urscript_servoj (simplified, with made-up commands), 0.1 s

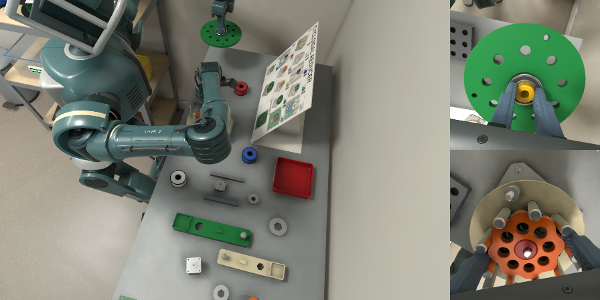R joints 108 17 -107 113 -78 74 59, 353 -16 94, 0 0 -100, 54 -84 0, 96. L joints 125 66 -111 106 106 -96 20, 416 332 205, 0 0 -100, 33 94 -1, 23. Torso joints 373. Base. Camera 330 -622 883, 7 50 -86, 100 -8 3
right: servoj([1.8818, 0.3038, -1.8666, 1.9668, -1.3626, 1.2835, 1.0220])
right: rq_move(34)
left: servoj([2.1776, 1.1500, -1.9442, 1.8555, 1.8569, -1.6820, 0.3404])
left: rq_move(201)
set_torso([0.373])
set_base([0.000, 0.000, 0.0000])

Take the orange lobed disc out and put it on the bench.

right: servoj([1.8974, 0.3088, -1.8493, 1.9672, -1.3418, 1.3002, 1.0170])
right: rq_move(45)
left: servoj([2.1797, 1.1504, -1.9429, 1.8564, 1.8582, -1.6843, 0.3414])
left: rq_move(222)
